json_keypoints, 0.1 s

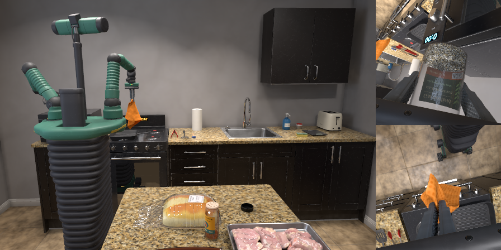R 445 -276 1310, 0 0 -100, 0 100 0, 6. L 535 287 1288, 54 -70 -47, 79 61 0, 74. Base. Camera -1834 -632 1544, 98 -5 -20, -5 -100 -1
{"right": {"points": [445.2, -275.5, 1430.2, 444.7, -288.7, 1310.2, 444.8, -262.6, 1310.2]}, "left": {"points": [471.0, 371.0, 1344.5, 572.8, 315.4, 1288.3, 498.1, 258.1, 1288.6]}, "base": [0.0, 0.0, 0.000]}

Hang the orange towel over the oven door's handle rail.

{"right": {"points": [456.3, -280.9, 1418.9, 456.0, -294.1, 1298.9, 456.2, -268.0, 1298.9]}, "left": {"points": [518.0, 371.4, 1340.5, 612.8, 310.7, 1284.4, 553.2, 264.4, 1284.6]}, "base": [0.1, 0.0, 0.000]}
